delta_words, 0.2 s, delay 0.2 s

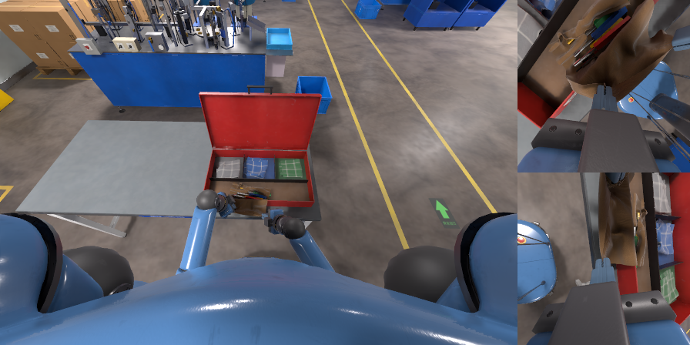R 32 788 252, -40 79 46, -3 -51 86, 2. L -125 771 290, 23 94 25, 50 10 -86, 2. Base. Head 0 58. Camera 1671, 0 85 53, 100 0 0

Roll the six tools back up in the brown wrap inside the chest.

R right 1 near 1 tipaway 0 open 22 L left 1 open 21 B500500500
